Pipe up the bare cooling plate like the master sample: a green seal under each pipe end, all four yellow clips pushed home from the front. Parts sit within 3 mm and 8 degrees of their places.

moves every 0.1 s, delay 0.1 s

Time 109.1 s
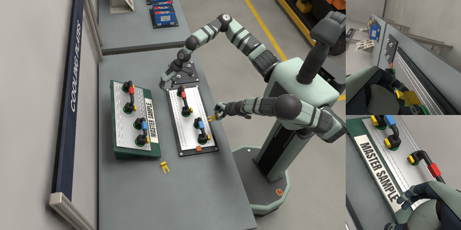C553 R494761496500600500409500458035t513515605i520563605m505563606r492534555e568697549 L558775457459591492519500402013t513479604i513444605m506462553r491464547e599675391

L492524501501502500500
L495514498
hold
hold
L501499500
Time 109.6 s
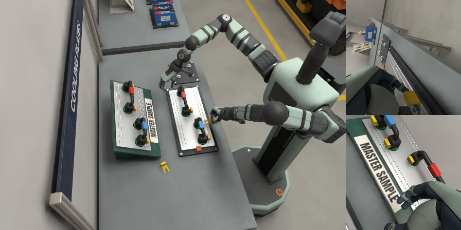C553 R494761496500600500409500458035t513515605i520563605m505563606r492534555e568697549 L555784458459591494516501401013t513479604i513444605m506462553r491464547e593686393

hold
L499500499499500501500
L498500500499499502500e498505499
L496500500e497508496
L494500500e496510494
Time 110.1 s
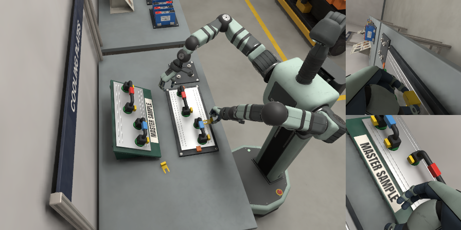C553 R494761496500600500409500458035t513515605i520563605m505563606r492534555e568697549 L554785458458590493517500401013t513479604i513444605m506462553r491464547e592686393

L494500499500500501500e497507496
L495499499e498505498
L497499499e499503500
hold
hold
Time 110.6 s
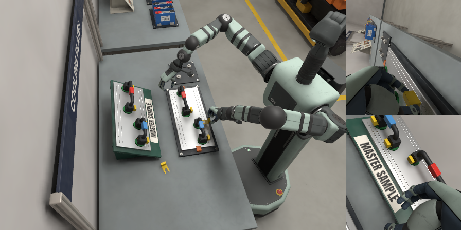C553 R494761496500600500409500458035t513515605i520563605m505563606r492534555e568697549 L551785458457590493517500401013t513479604i513444605m506462553r491464547e591689391

hold
L497500498
L493500496500500501500
L489500496500499502500
L488500497
L489500498501500501500
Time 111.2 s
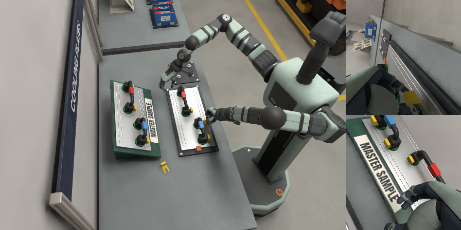C553 R494761496500600500409500458035t513515605i520563605m505563606r492534555e568697549 L547785457455589492518500402013t513479604i513444605m506462553r491464547e591690391

L492499498
L496499498
hold
hold
hold
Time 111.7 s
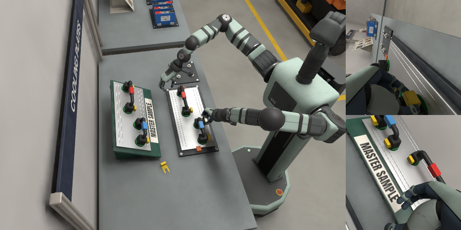C553 R494761496500600500409500458035t513515605i520563605m505563606r492534555e568697549 L543785457455589493517501402013t513479604i513444605m506462553r491464547e591691390

hold
hold
L500500499
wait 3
Rt499498500i499504501m500496498
Rt500490501i498513501m499485489
Rt500481500i495518500m499475473
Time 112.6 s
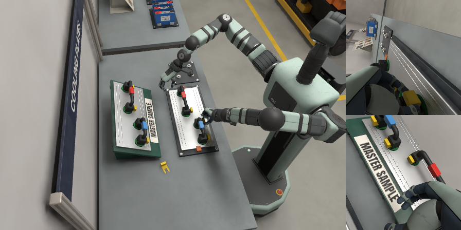C553 R494761496500600500409500458036t513515605i520565606m505561604r492534555e568697549 L543785457455589493517501402013t513479604i513444605m506462553r491464547e591691390

Rt500478499i495521498m500479465
Rt500482498i495515498m501488469
Rm501496485
Rm501498494
Rm500500497
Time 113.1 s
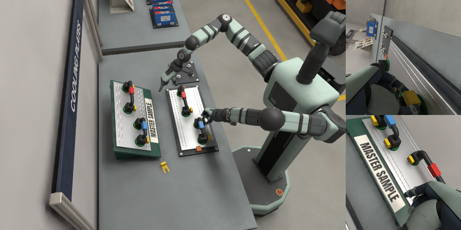C553 R494761496500600500409500458059t513490603i513587605m505536565r492534555e568697549 L543785457455589493517501402013t513479604i513444605m506462553r491464547e591691390

hold
hold
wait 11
R501493495t500508502i499496501 Lt500494499i500505499
R501486488t500512501i499493501 Lt501500500i500501500
R501482474t500514501i500490501 Lt500501500i500499500
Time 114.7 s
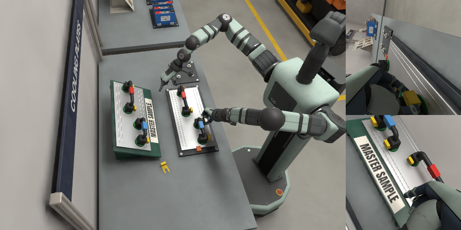C553 R494759495500600500409500458056t513492604i513585605m505536563r492534555e568697549 L543785457455589493517501402013t513479604i513444605m506462553r491464547e590691390

R501482460t500512500i500491499
R500483451t500510500 Lt499501500i500499500
R499485445t500511500i500498498 L502498500i500499500
R498488445t500505500i500498499 L503492500t499505500i500495500
R498490446500499500500t500503500i500495500 L504485499t500506500i500494500m500501504r500501504
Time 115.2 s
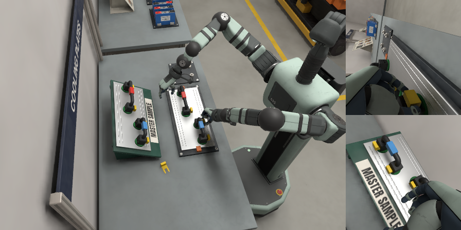C553 R493751471500600500409500458032t513511605i513573605m505536563r492534555e561685534 L543785456455589493517501402016t513481604i513442605m506462553r491464547e591691390

R500492446t500502500 L506481491t500504500m500502506
R501495445i500495500e487495454 L509481480t500502500m500501506r500501504
R501497444t500499500i500499500e488500452 L512482465m500500505r500501504
R500499443t500505500i500494500m500500499r500500499 L514483453m500499504r500501504
R501502443500499501500t500501500i500499500r500501500 L516484448
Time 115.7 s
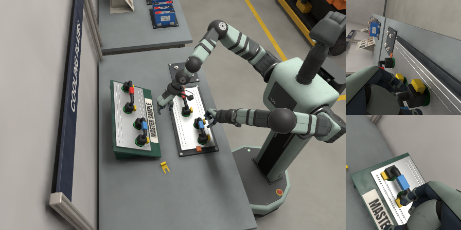C553 R491749442500600500410501457027t513512605i513567605m505536563r492534555e553680509 L547775446455589493517501402023t513486604i513436605m506464560r491466553e596683383

R501504444t500502500i500497500r500501500 L516485448r500500502e527488458
R500508446t500499500i500500499r500500501 L516487447499500500500e530492458
R499513448499499500500i500499500 L515489447
R499523451 L515490446
R499532457m500500501 L514490447
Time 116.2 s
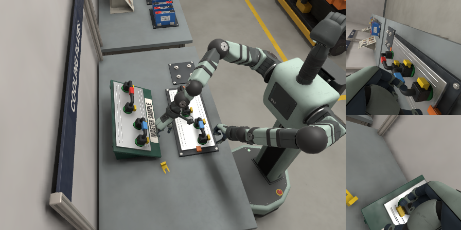C553 R490756410501600500410500456024t513514605i513564605m505536562r492534556e551687476 L555768414455589493518501402023t513486604i513436605m506463562r491466555e615676357

R500541468 L514491448
R500547477 L515491448
R500546488 L515490449
R500542495 L514490449e538504479
R500530500 L512491453
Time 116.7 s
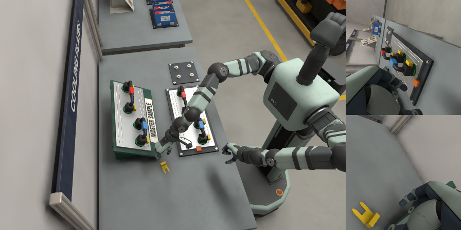C553 R489779399500600500410500456024t513514605i513564605m505536563r492534556e551704462 L561763385454589493517501402023t513486604i513436605m506463562r491466555e636676342

R501520502 L511493459
R501509502 L508495471
L506497482
L503498491
hold
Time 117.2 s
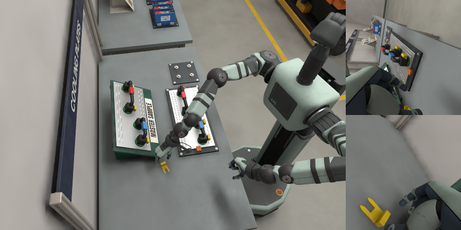C553 R489785399500600500410500456024t513514605i513564605m505536563r492534556e551708461 L565761371455589493517501402023t513486604i513436605m506463562r491466555e645677339

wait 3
L501499502
R502499502 L500499503
L500499504
hold
R501499502 L501499502
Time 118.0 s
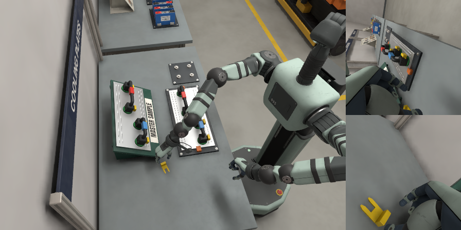C553 R489785399500600500410500456024t513514605i513564605m505536563r492534556e551708461 L565761371455589492518501402023t513486604i513436605m506463562r491466555e645677339

hold
hold
R501504502
R500509502
R499515502
R500518502
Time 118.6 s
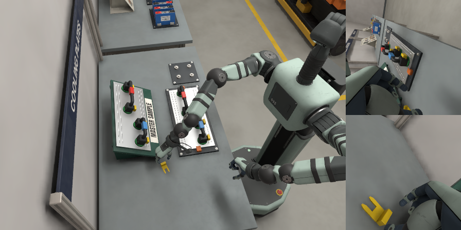C553 R489787399500600500410500456024t513514605i513564605m505536563r492534556e551710461 L565761371455589493518501402023t513486604i513436605m506463562r491466555e645677339

R500517501
R501514501500500500500
R501508502
hold
hold
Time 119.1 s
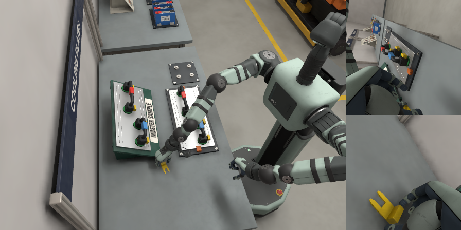C553 R489794399500600500410500456024t513514605i513564605m505536563r492534556e551715459 L565761371455589493518501402023t513486604i513436605m506463562r491466555e646677339

Rt500502500i500498500
Rt500505500i500495500
R501500502t500508500i500492500
Rt500510500i500495500
Rt500505500i500495500
Rt500500499i500498500
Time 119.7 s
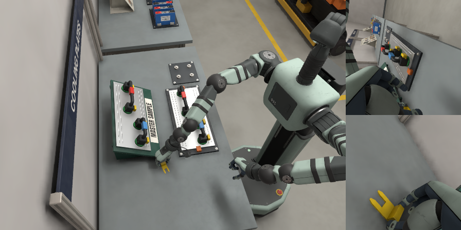C553 R489795399500600500410500456014t513521605i513558606m505536563r492534556e551715459 L565761371455589493518501402023t513486604i513436605m506463562r491466555e646677339

Rt500503499i500493499m500500499r500500499
Rt501508498i501489497m500500497r500500497
R502498501t501512497i502488496
R502492501m500500497
R502483501500501500500t501513497m500500497r500500498
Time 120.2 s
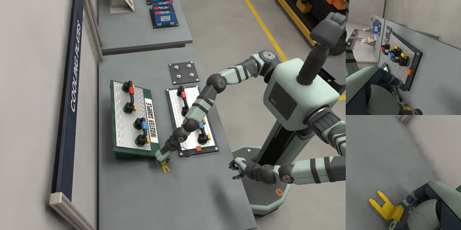C553 R489794399500600500410500456013t513521604i513556605m505536560r492534553e551714459 L565761371455589493518501402023t513486604i513436605m506463562r491466555e645677339

R504470505500503500500r500500498
R507460509500505500500i501489497m500500497r500500498
R514455516500507500500r500500498e497465518
R521456523500508500500
R526460530500509500500m500500498r500500498
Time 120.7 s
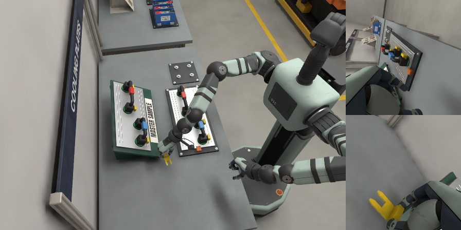C553 R493776403500600500407500463012t513521604i513556605m505536556r492534551e550701464 L565761371455589493518501402023t513486604i513436605m506463562r491466555e646676339

R529465535500510500500
R532471539500511499500
R533477540501512499500m500501498r500501498
R534481541501514499500
R536484541500516500500
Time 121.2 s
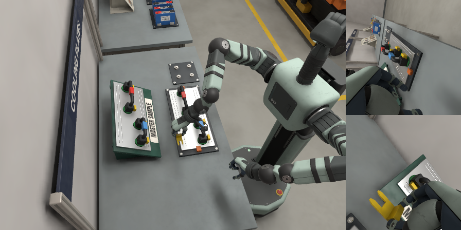C553 R509760421500600500402500483013t513521604i513556605m505537554r492534548e552683481 L565761371455589493518501402023t513486604i513436605m506463562r491466555e645677339

R535487541500517500500e512477514
R534489542501519499500r500501499e520471507
R534491544501521499500e527466502
R534493545501523499500e532466498
R532494547500525499500e534468498
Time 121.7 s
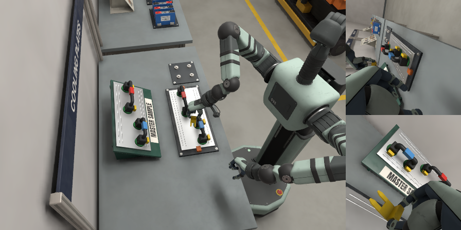C553 R528754443499600500401500516013t513521604i513556605m505537553r492536547e561668488 L565761371455589493518501402023t513486604i513436605m506463562r491466555e645677339

R529494547500527499500e526478503
R525496550501528499500e516487508
R521498552501529499500e516488509
R517499554500530499500e513490513
R514499554500530500500e505496520
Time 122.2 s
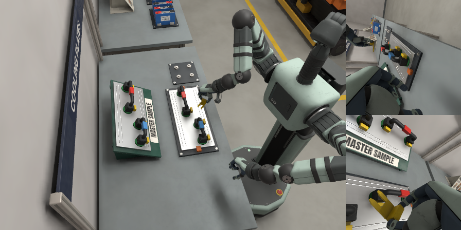C553 R543752471500600500425500566013t513521604i513556605m505537553r492536547e576655494 L565761371455589493517501402023t513486604i513436605m506463562r491466555e645676339

R510502556500529500500
R506506556501526499500e498502524
R502511555501523499500e499502521 L500499501
R498514554501520500500
R493520550500517500500
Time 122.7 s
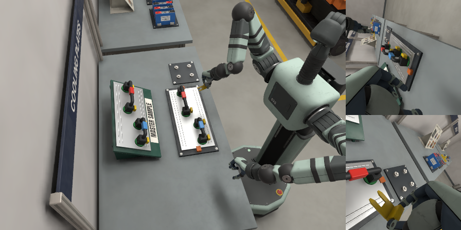C553 R546755497500600500459500591013t513521604i513556605m505537553r492536547e576656504 L565761371455589493518501402023t513486604i513436605m506463562r491466555e645677339

R490528545500514500500e479519517
R486537535501511500500e473522501
R482542525501508501500e467528494
R481542513500506501500
R482536505500505501500
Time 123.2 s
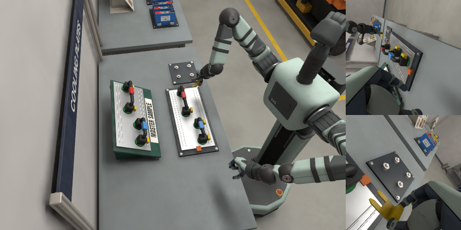C553 R537775516500600500480500598013t513521604i513556605m505537553r492536547e561670511 L565761371455589492518500402023t513486604i513436605m506463562r491466555e645676339

R487527500500504500500
R492518498
R497509498
hold
hold
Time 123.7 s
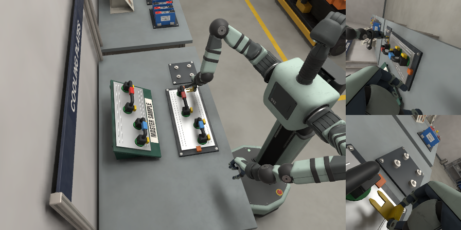C553 R533784516501600500484500599013t513521604i513556605m505537553r492536547e554677507 L565761371455589492518500402023t513486604i513436605m506463562r491466555e645676339

hold
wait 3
R500500500
hold
hold
R501499500
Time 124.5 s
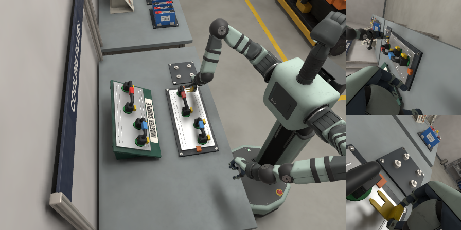C553 R533784516501600500484500599013t513521604i513556605m505537553r492536547e554677507 L565761371455589492518501402023t513486604i513436605m506463562r491466555e645676339

hold
R500500500500500501500
R498501499499501501500
R496501498499501501500
R494501498
R493500499
R494500499
